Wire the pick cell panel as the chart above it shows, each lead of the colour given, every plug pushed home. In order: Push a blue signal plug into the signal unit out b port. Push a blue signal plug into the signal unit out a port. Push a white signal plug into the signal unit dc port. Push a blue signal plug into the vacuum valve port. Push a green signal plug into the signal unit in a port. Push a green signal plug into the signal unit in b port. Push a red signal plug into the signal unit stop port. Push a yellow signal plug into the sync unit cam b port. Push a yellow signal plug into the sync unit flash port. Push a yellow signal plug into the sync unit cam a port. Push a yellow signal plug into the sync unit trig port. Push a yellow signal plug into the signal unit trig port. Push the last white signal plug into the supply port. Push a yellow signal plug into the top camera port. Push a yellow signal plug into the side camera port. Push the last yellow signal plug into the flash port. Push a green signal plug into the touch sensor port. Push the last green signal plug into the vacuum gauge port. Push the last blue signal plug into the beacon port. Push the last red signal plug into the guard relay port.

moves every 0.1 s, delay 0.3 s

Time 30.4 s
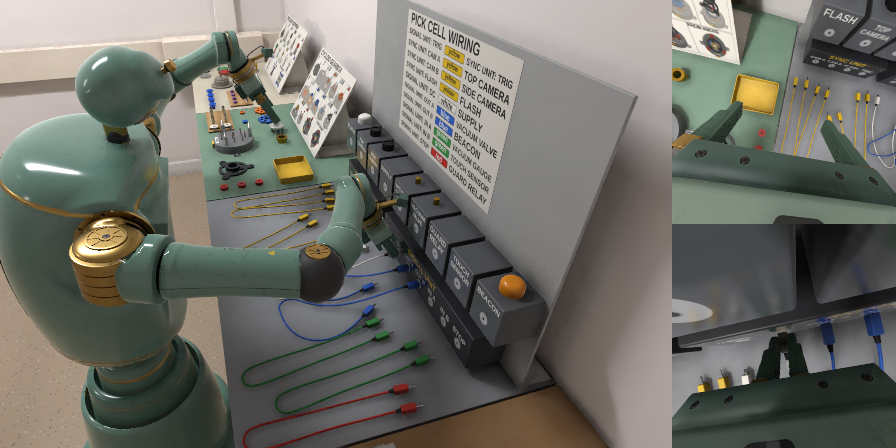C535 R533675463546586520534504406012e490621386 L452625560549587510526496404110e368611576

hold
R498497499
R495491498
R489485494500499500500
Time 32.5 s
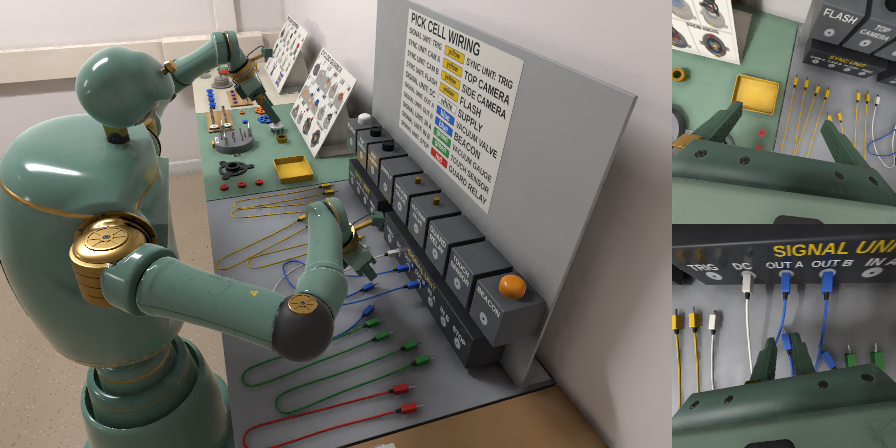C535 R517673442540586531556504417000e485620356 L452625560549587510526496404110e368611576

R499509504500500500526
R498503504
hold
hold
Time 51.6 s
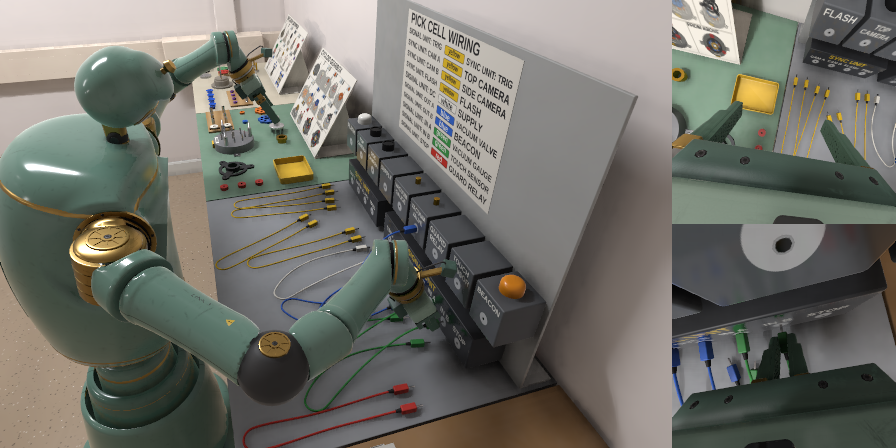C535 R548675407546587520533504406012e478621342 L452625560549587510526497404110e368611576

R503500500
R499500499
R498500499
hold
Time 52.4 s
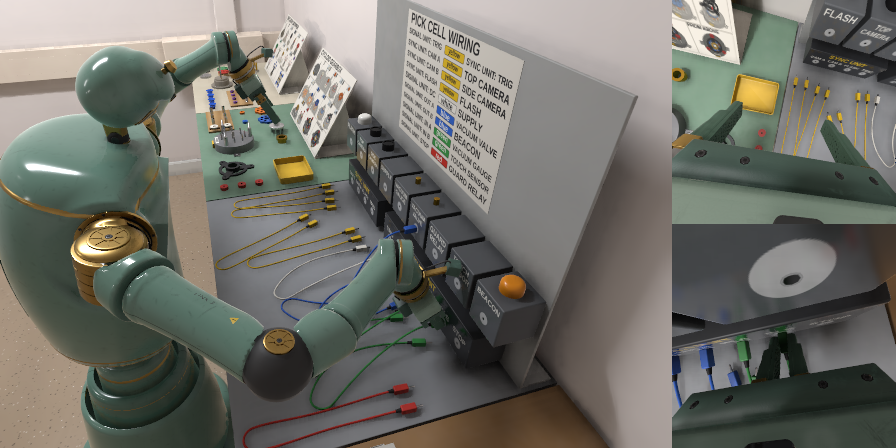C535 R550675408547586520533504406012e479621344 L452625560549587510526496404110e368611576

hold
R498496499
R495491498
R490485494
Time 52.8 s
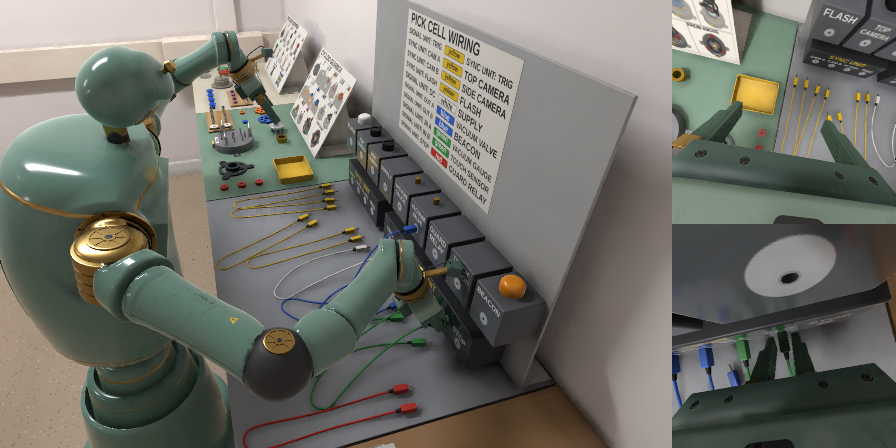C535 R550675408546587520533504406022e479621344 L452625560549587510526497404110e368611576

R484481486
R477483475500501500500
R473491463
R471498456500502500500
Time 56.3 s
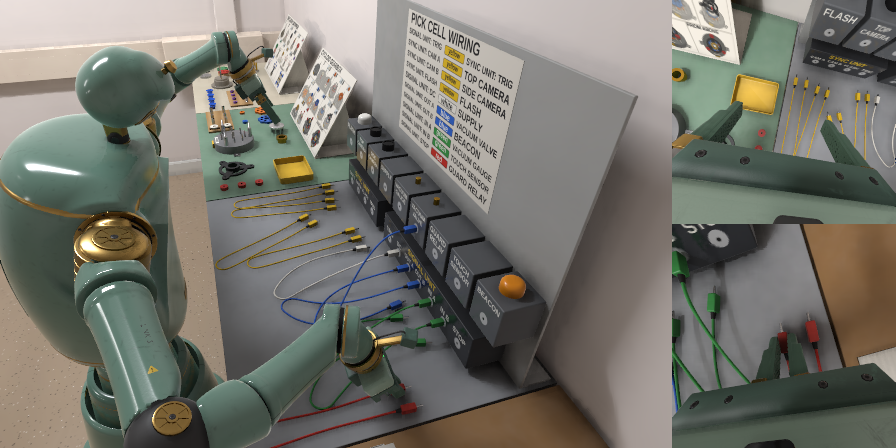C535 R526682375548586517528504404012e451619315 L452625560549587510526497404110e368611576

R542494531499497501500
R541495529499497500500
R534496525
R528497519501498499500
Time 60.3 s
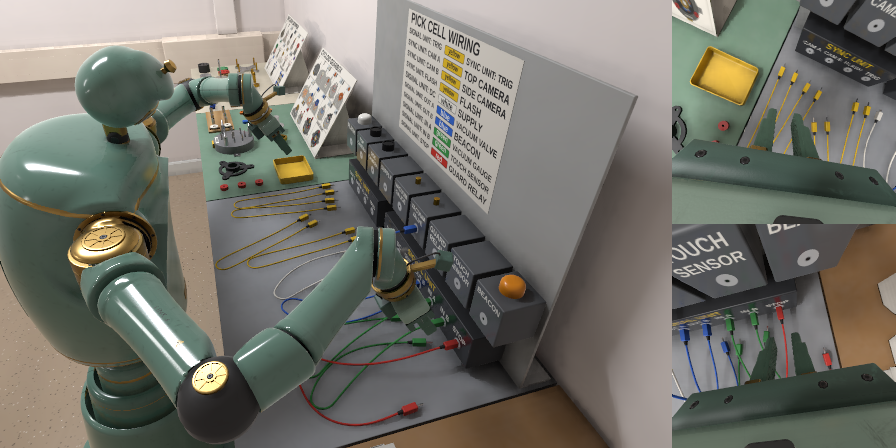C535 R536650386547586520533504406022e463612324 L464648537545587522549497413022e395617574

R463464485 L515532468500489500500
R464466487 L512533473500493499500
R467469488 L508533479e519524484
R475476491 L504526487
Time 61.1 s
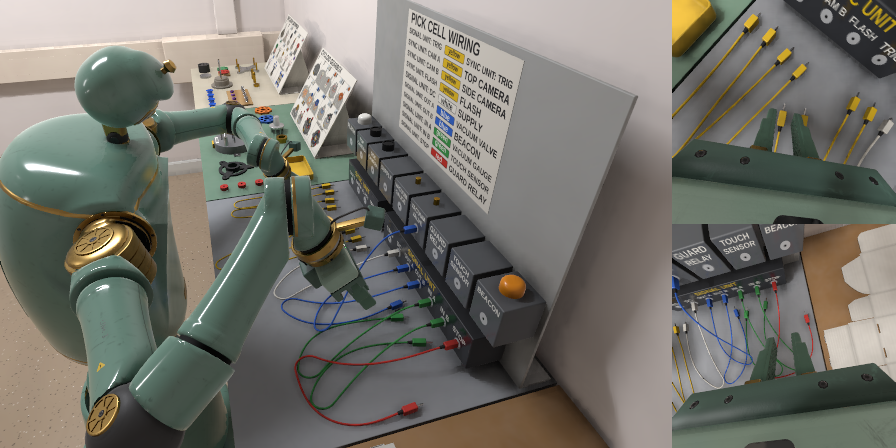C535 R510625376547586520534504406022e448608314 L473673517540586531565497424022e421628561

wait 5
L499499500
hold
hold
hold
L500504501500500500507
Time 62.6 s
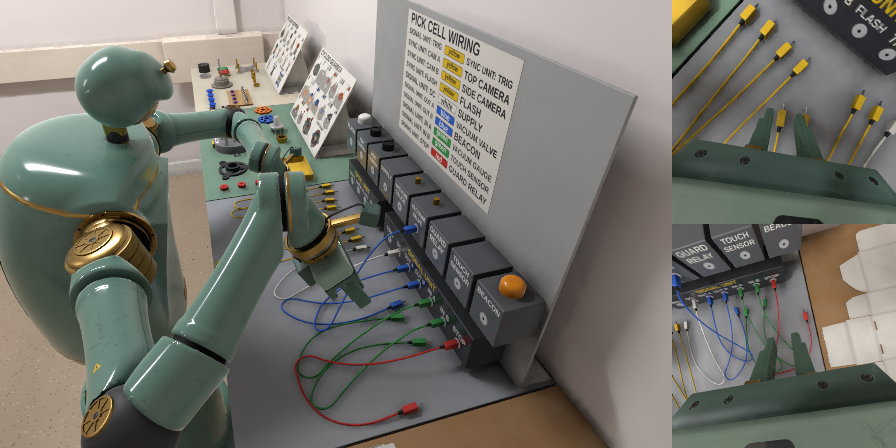C535 R509624375546586520533504406022e447608313 L473677517540587530565497424029e421631561

L499510500
L499504500
hold
hold
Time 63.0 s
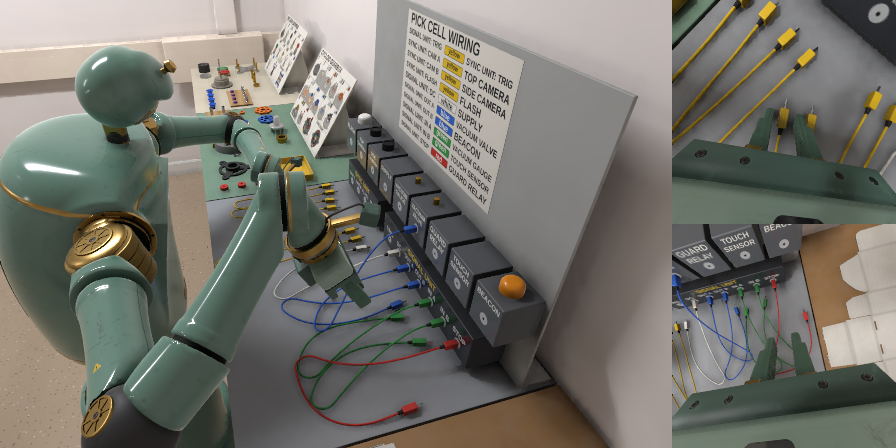C535 R509624375546586520533504406022e447608313 L473684516539587531566497425029e420636560

L500500500500500500471
hold
hold
hold
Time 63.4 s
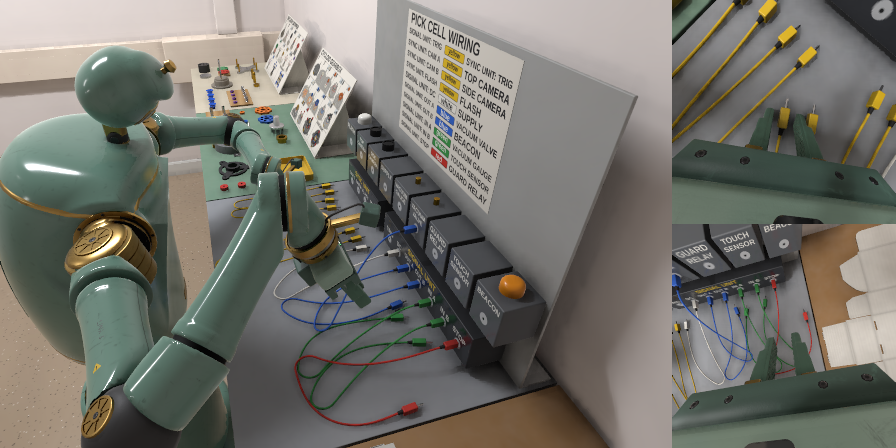C535 R509624375546586520533504406022e447608313 L473685516540587531566497425026e419636560

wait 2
L495498496
L491496493
L487488489
L488482489
L502482500500504500500
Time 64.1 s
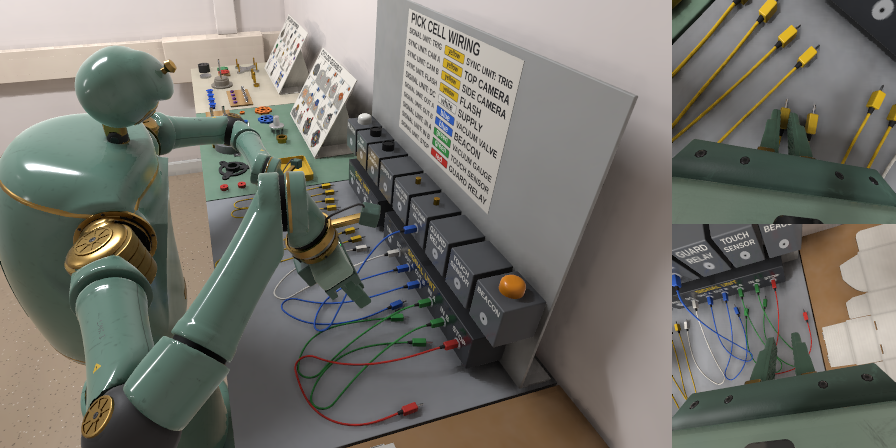C535 R509624375546586520533504406022e447608313 L472684515540587531566497425012e420636559

L519488514500509500500
L531493524500512500500e482512509
L536496527500515500500
L539497529500516500500
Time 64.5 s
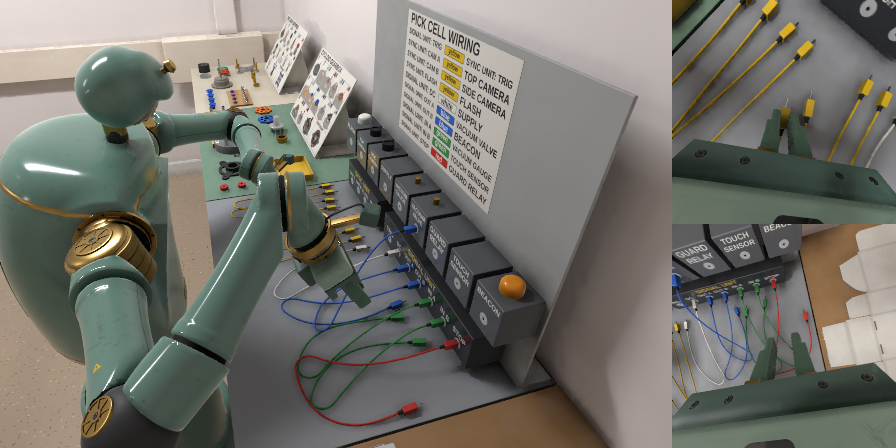C535 R509624375546586520533504406022e447608313 L470679513541586530564497423012e422632560

L540497530500516499500
L538497529500515498500
L535496527500514498500
L528497520500510499500
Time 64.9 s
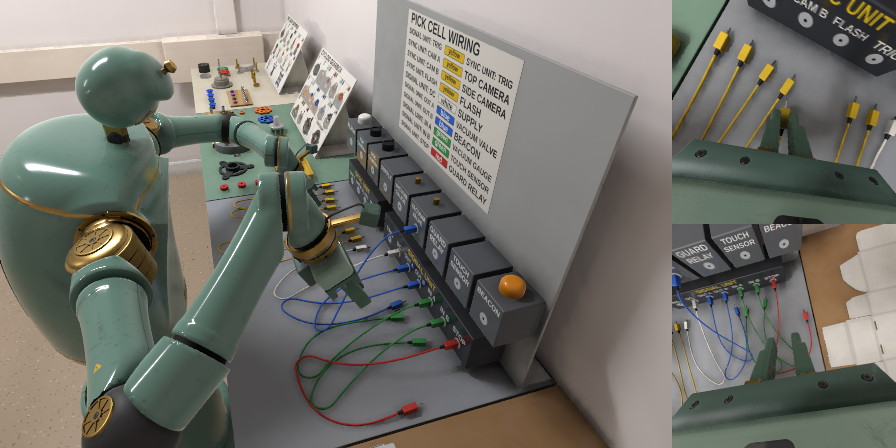C535 R509624375546586520533504406022e447608313 L485677524544587521547497412012e415636563

L521498513500507499500
L515499508
L512499505
L507499502
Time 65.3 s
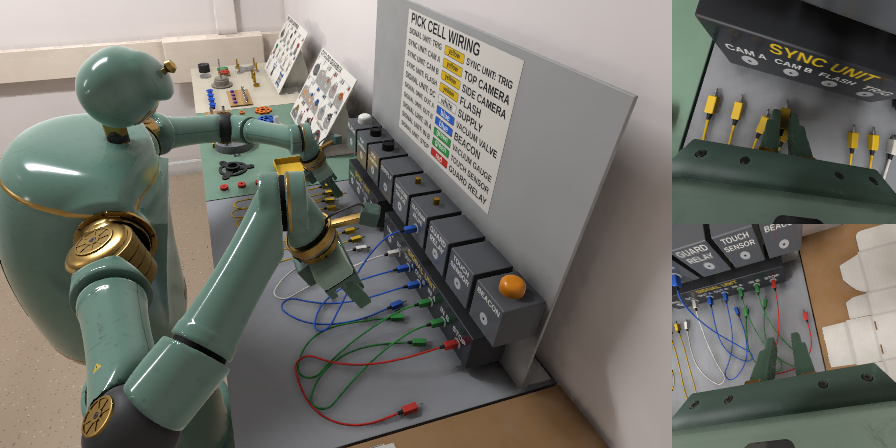C535 R509624375546586520533504406022e447608313 L500676535548587512530496405012e414637563

hold
hold
hold
L503500502
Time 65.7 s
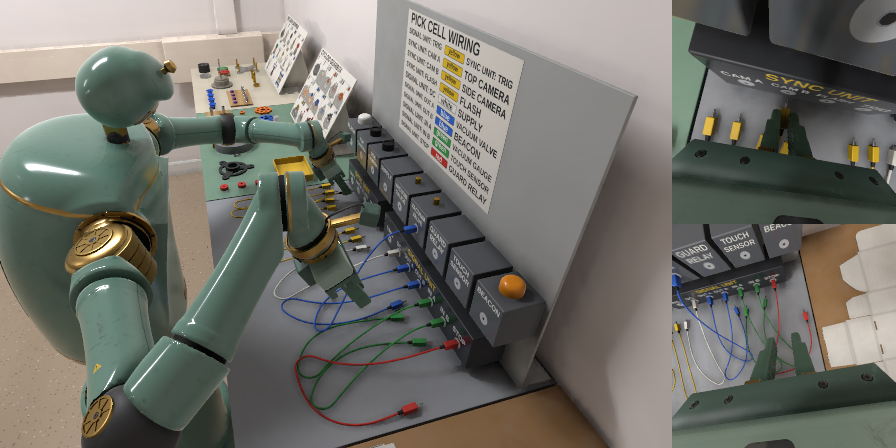C535 R509624375546586520533504406022e447608313 L505676537549587510527496404012e416637562

L506500503
L508500503
L508499503
L510499504
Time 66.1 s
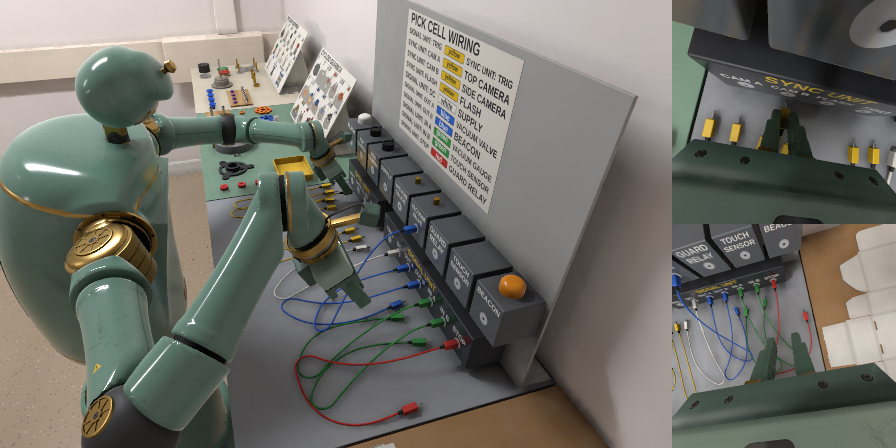C535 R509624375546586520533504406022e447608313 L506676538549587510527496404012e416637562

L513500504
L511500503
L509500503
L503500501
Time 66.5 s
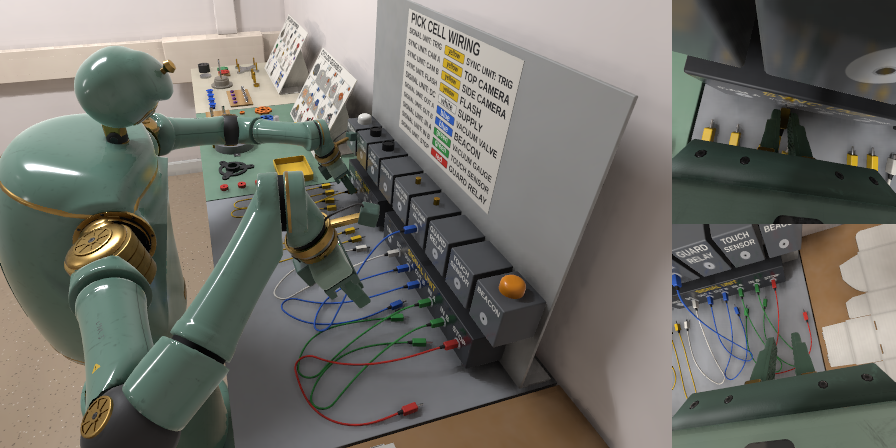C535 R508624375546586520533504406022e447608313 L510676539548587510527496404012e419637560

L499500500
hold
hold
hold
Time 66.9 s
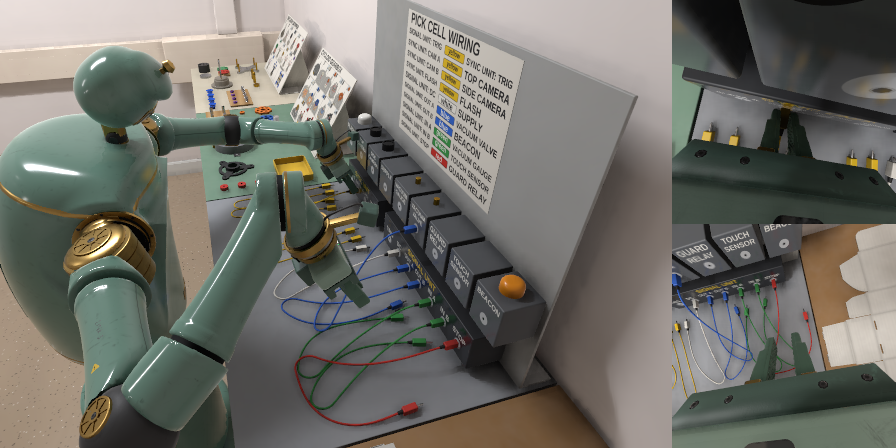C535 R509624375546586520533504406022e447608313 L510676539548587510527497404012e420637559

hold
L500500500500500500515
L500500500500500500510
hold
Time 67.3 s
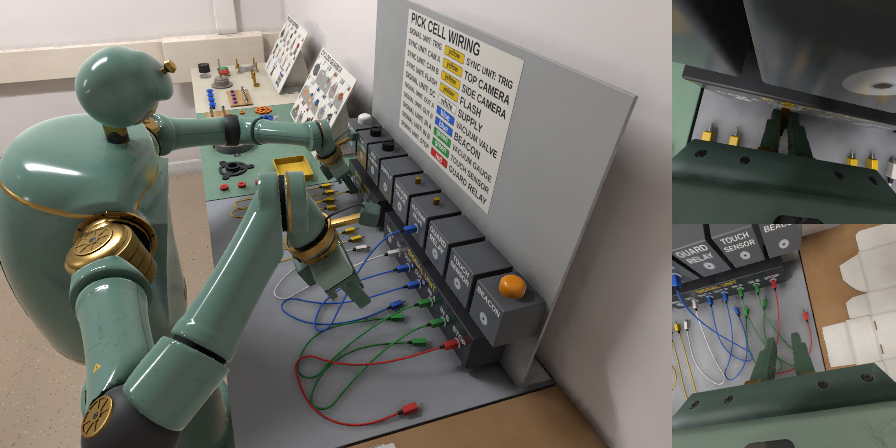C535 R509624375546586520533504406022e447608313 L510676539549587511527497404012e419637560

hold
L498499500
L497495499
L494490499
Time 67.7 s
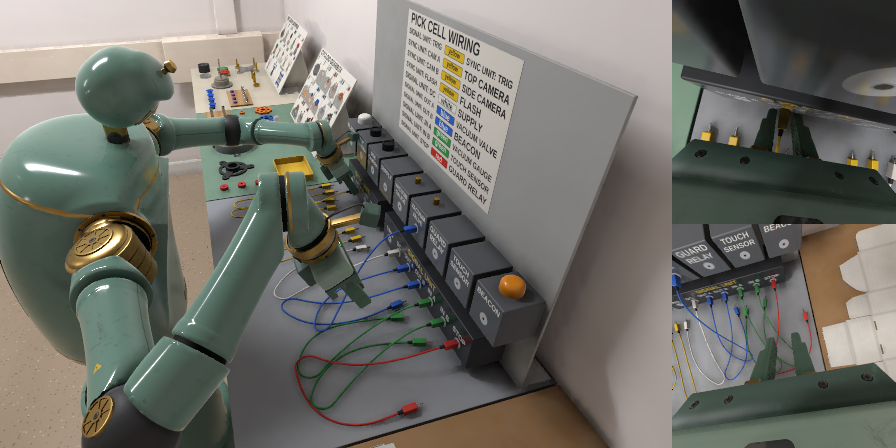C535 R509624375546586520533504406022e447608313 L511676539549587511527497404022e419637560

L487484501
L480481504500501500500
L472486513500503500500
L467495521500505500500
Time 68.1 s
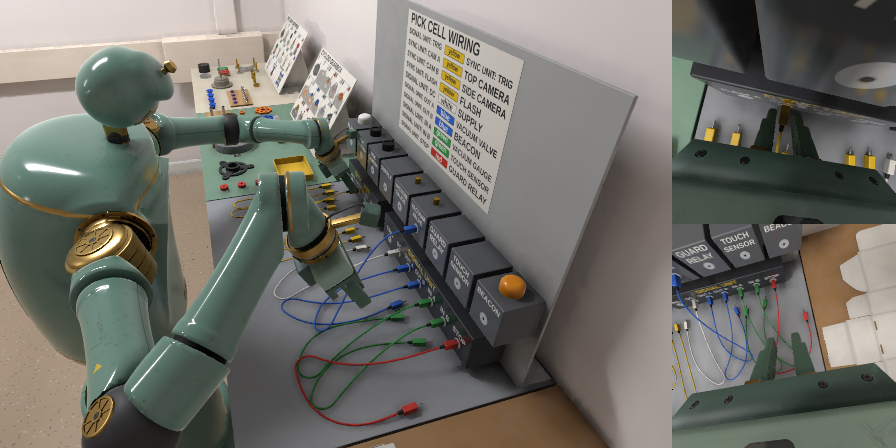C535 R509624375546586520533504406022e447608313 L509673539549587511527497404022e418636560

L470506523500504501500
L478512520500502501500
L487513514
L494510508
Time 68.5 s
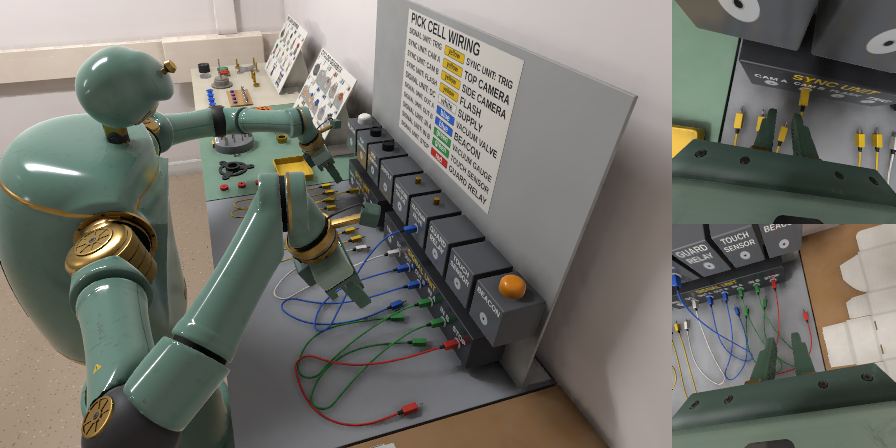C535 R509624375546586520533504406022e447608313 L497669545550586509522497403022e408633567

L498505504
L499502501
hold
hold
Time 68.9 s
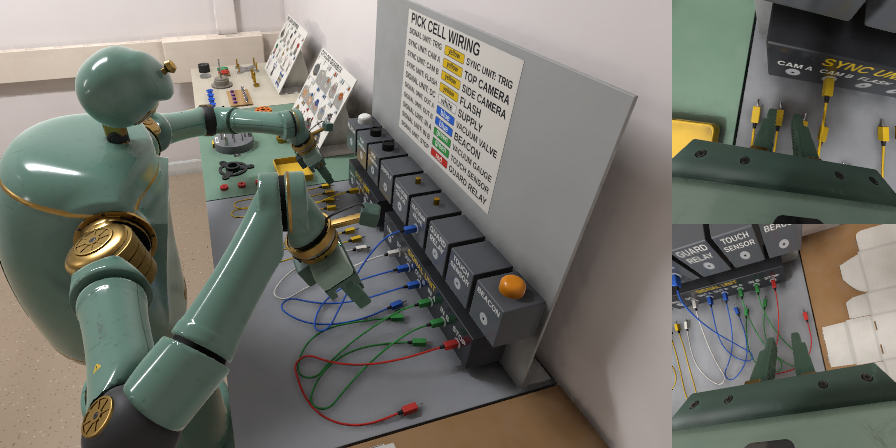C535 R509624375546586520533504406022e447608313 L492674550549587508521497402022e400634570

L500504500500499500507
L500509501500498500500
L500515501500496500500
L499518501500495500500
L499518501
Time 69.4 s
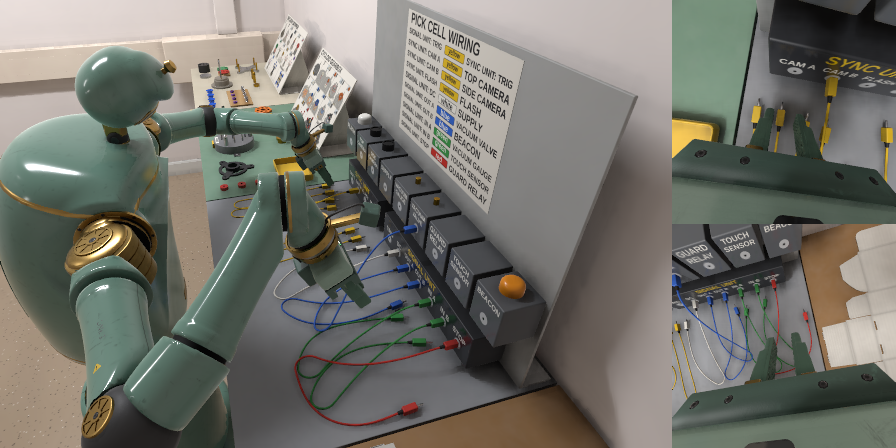C535 R509624375546586520533504406022e447608313 L492675550549587508522497403029e399634570

L499515501
L499510500
L500504499
hold
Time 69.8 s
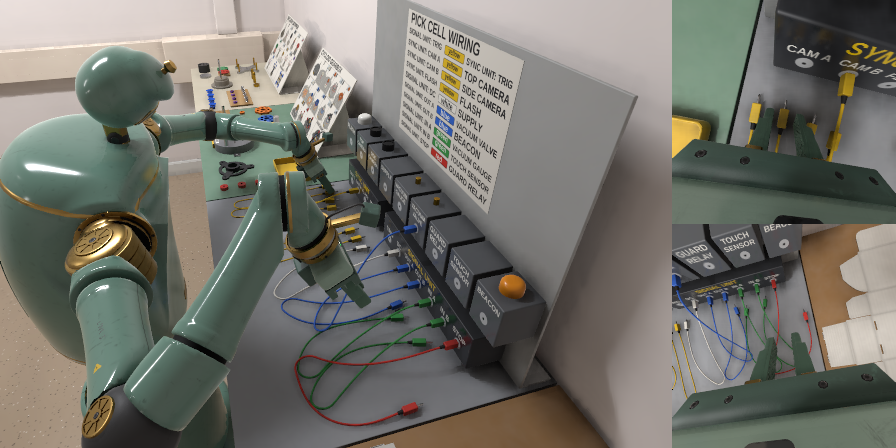C535 R509624375546586520533504406022e447608313 L492683551548587511527497404029e399638569

hold
L499500500500500500471
hold
hold
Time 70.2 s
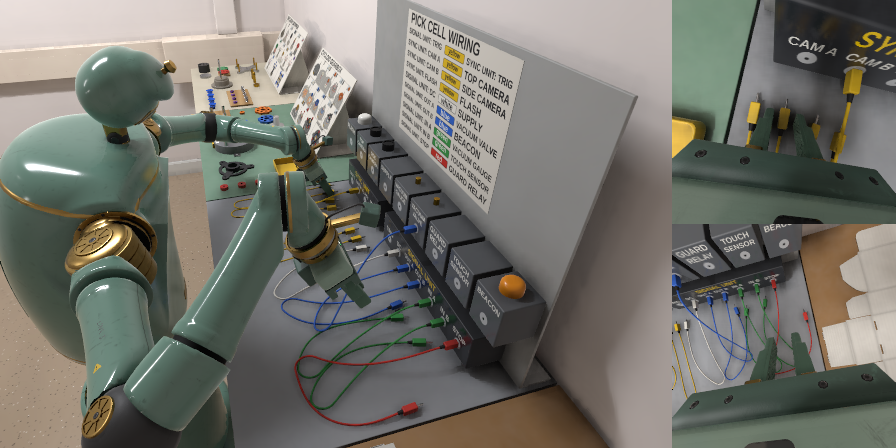C535 R509624375546586520533504406022e447608313 L492685551549587511527497404029e399638569

hold
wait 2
L494497499
L487494497
L482484495
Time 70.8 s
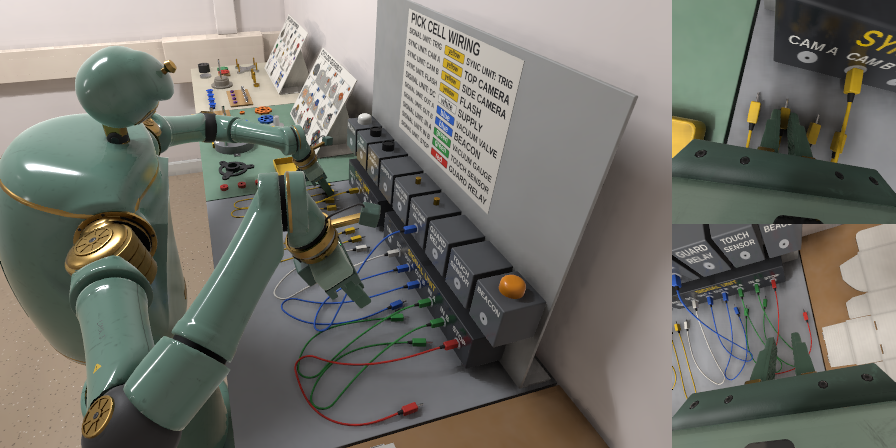C535 R509624375546586520533504406022e447608313 L492685551549587511527497404012e399638569

L483473493
L495467484
L510469473
L521481462500500500500
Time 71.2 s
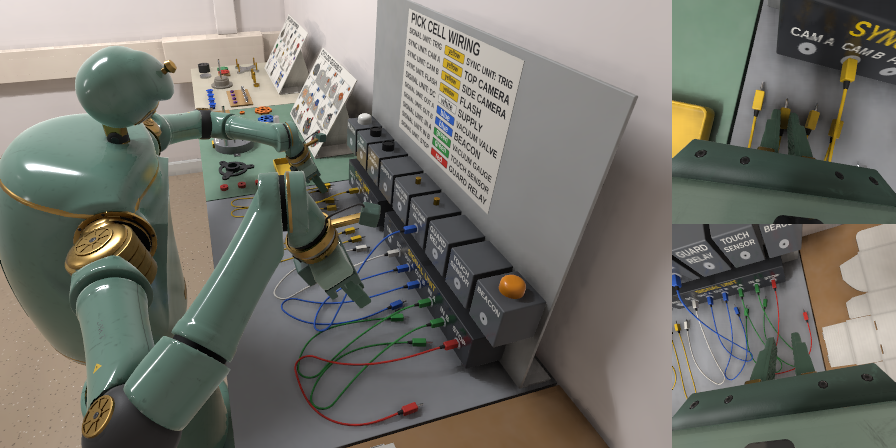C535 R509624375546586520533504406022e447608313 L486678549549586511527497404012e395635571

L526493456
L528500454
L529503457
L528510473
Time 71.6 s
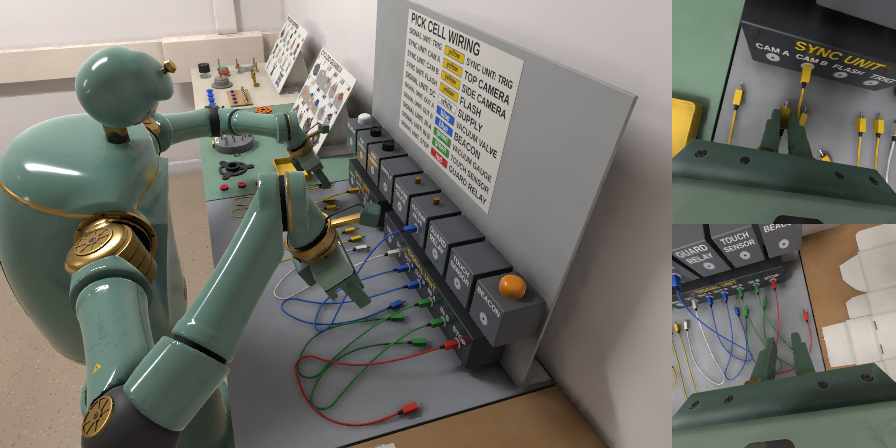C535 R509624375546586520533504406022e447608313 L492670536549587511527497404012e404634569

L526516490
L520513500
L515506503
L508501503
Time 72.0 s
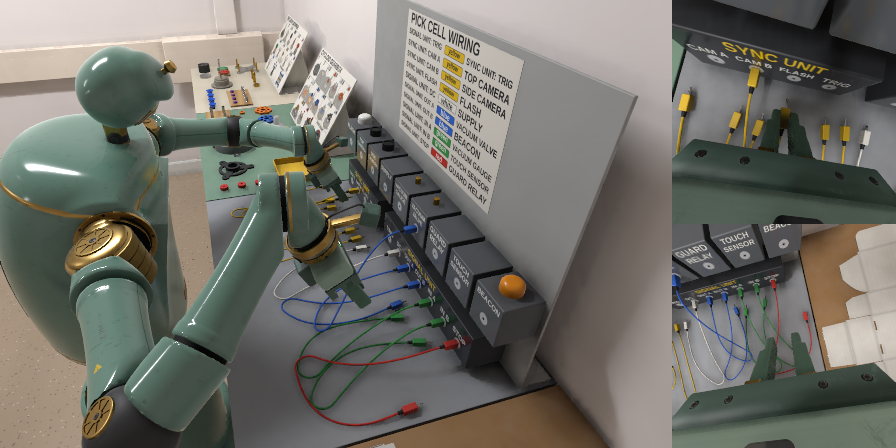C535 R509624375546586520533504406022e447608313 L504673522548587511527497404012e422637558

hold
hold
hold
L503499502
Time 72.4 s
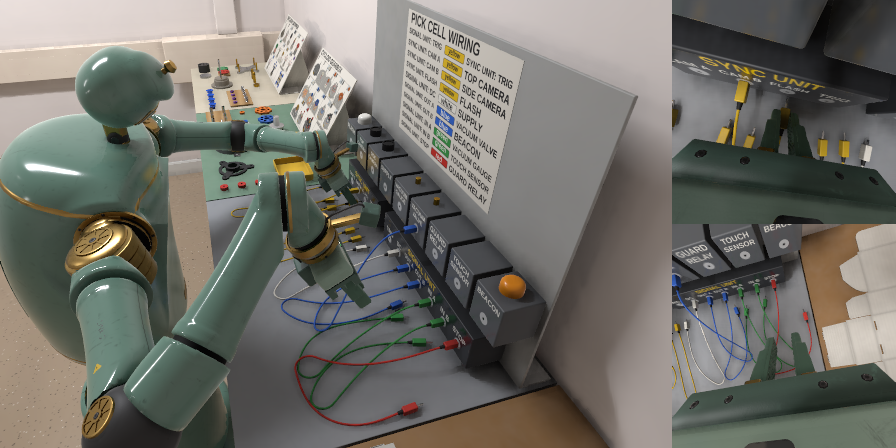C535 R509624375546586520533504406022e447608313 L509676523549587511527497404012e425639554

L506499503
L508499504
L508499503
L510499503
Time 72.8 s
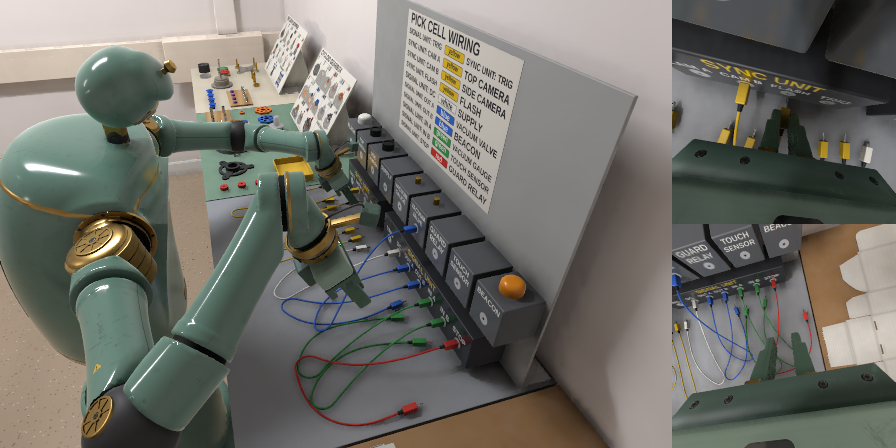C535 R509624375546586520533504406022e447608313 L511676524549587511527497404012e425639554

L512499504500500500500
L511499504
L509499504
L503499502e499497502
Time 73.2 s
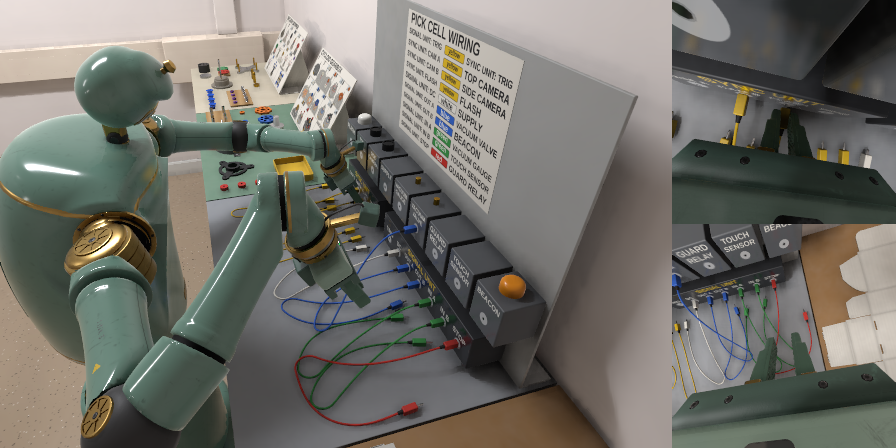C535 R509624375546586520533504406022e447608313 L514676525548587510527497404012e427639553

L499499501
L498499501
hold
hold
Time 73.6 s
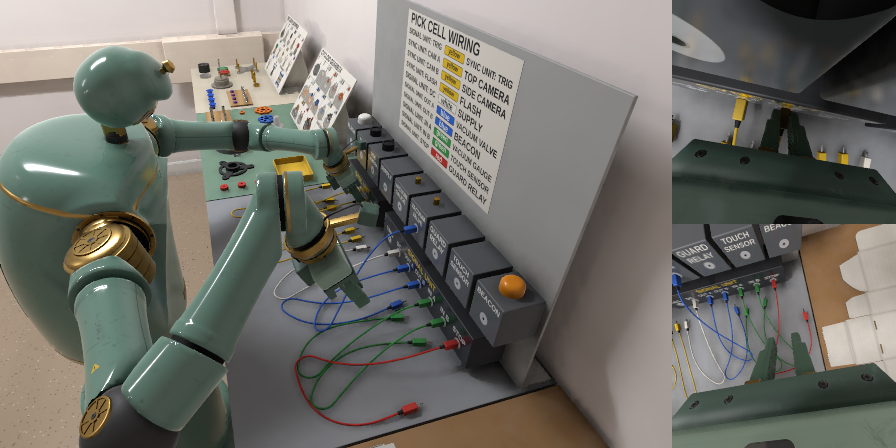C535 R509624375546586520533504406022e447608313 L515676525548587510527496404012e428638552

hold
L499499500500500500514
L499499500500500500510
hold
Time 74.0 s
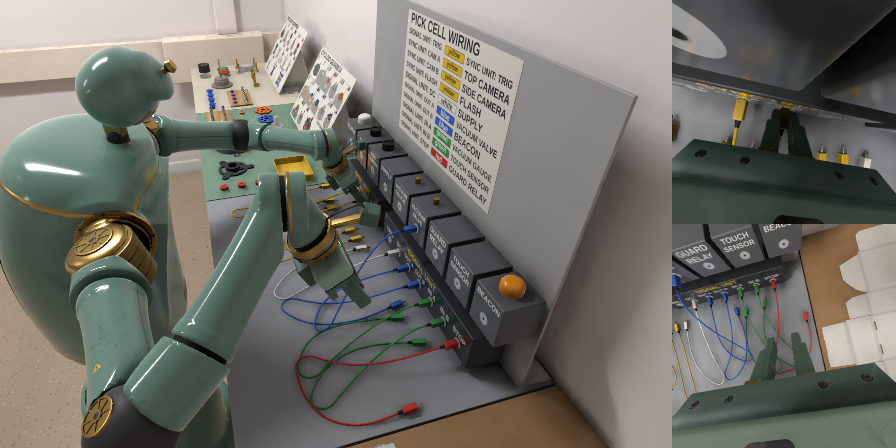C535 R509624375546586520533504406022e447608313 L515676525549587510527496404012e427638553

hold
L499499500
L497494500
L493489500
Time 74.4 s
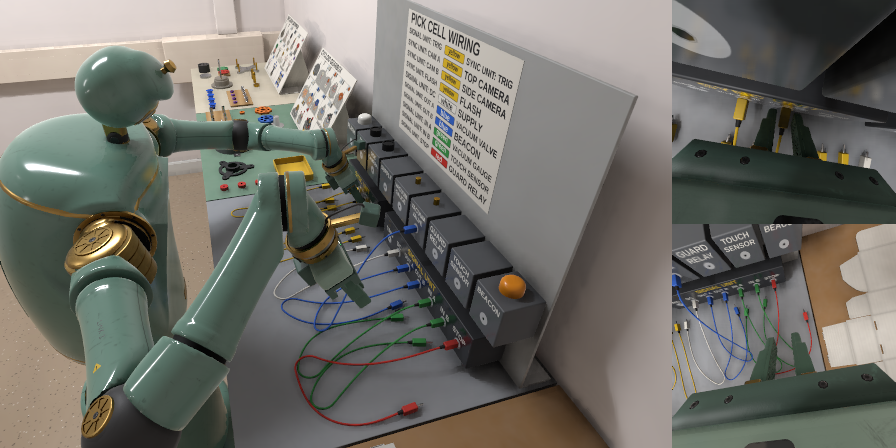C535 R509624375546586520533504406022e447608313 L514676525548587510527496404022e427638553

L485483502500501500500
L476481507500503500500
L467487518500506500500
L462497526500509500500
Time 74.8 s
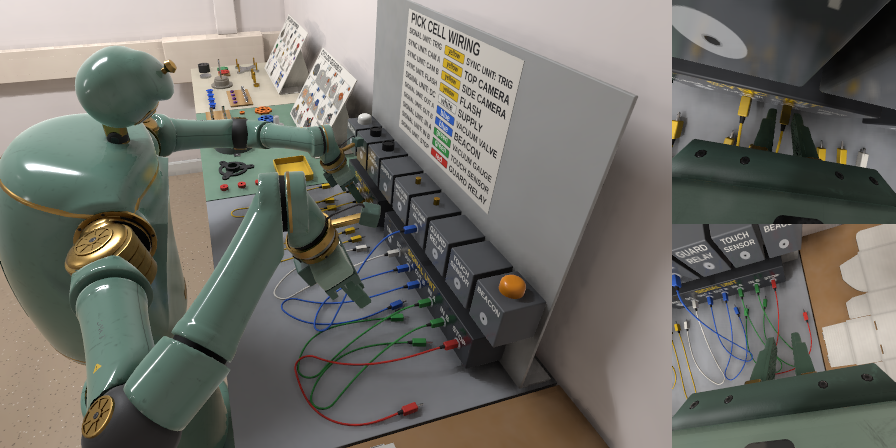C535 R509624375546586520533504406022e447608313 L511672525549587510526496404022e425636555

L464506528500508500500
L471511524500506500500
L483513516
L493511509
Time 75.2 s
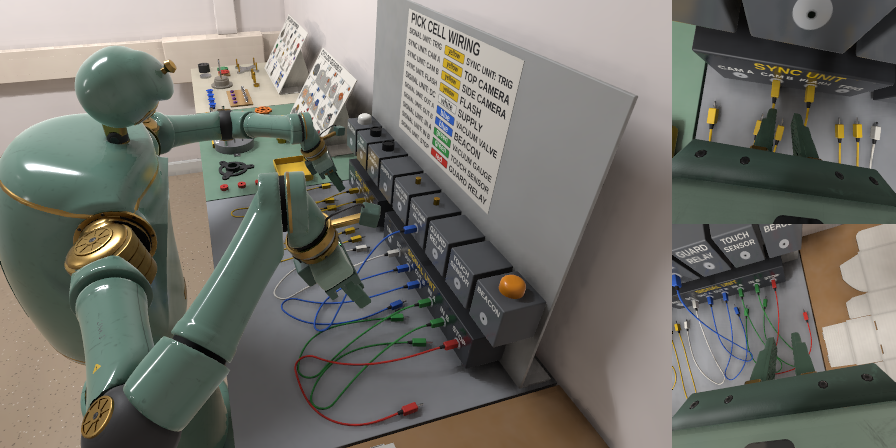C535 R509624375546586520533504406022e447608313 L499669533550586506517497402022e414634564

L498507504
hold
L499500500
hold
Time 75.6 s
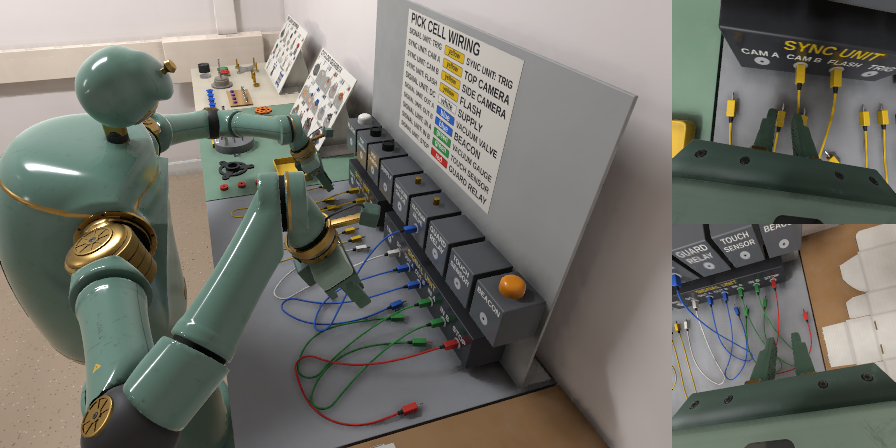C535 R509624375546586520533504406022e447608313 L493674539550586504513497401022e403635569

L499500500500500500478
L496502499
L493505498
L492510499
L493514500500501500500
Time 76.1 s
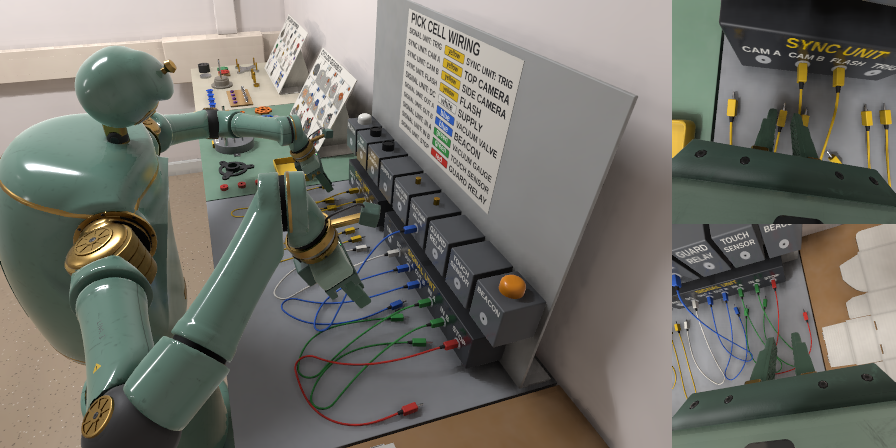C535 R509624375546586520533504406022e447608313 L493674540550586504514497401007e403636569

L498514500
L502510500500500500526
L502505500
hold
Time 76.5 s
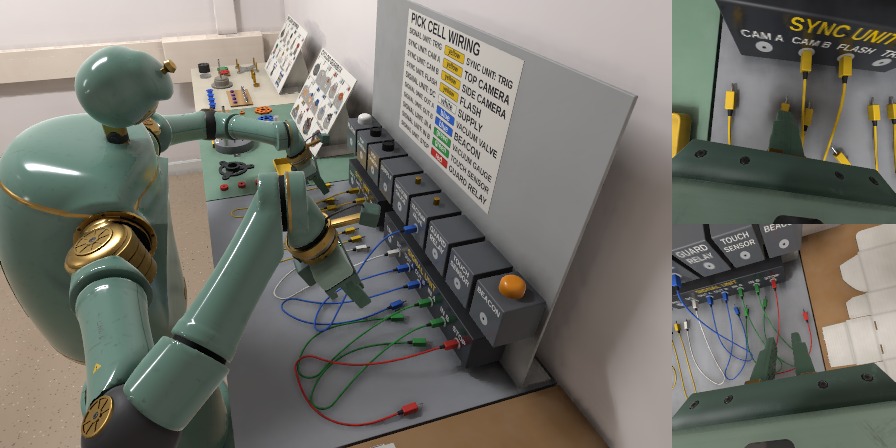C535 R509624375546586520533504406022e447608313 L490679539550586503513497401000e400638569

hold
L500500500
L502502500
L503504500
L504506501
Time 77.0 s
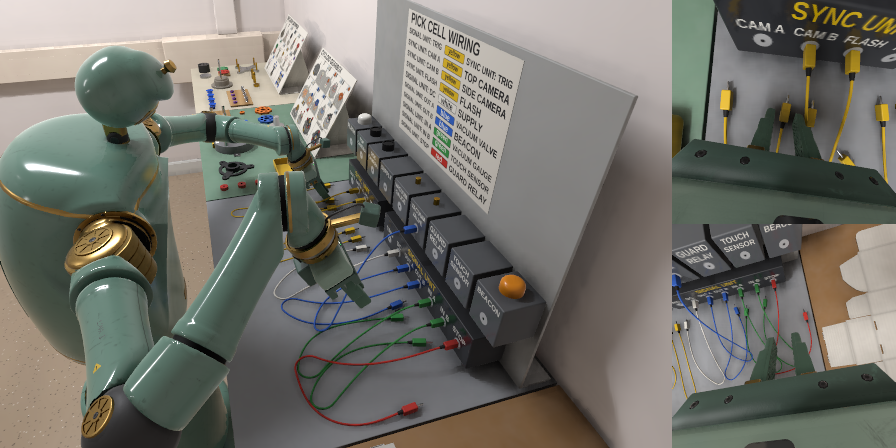C535 R509624375546586520533504406022e447608313 L490681539550587504513497401026e400638569

L505507501
L504505499
L501503498
hold
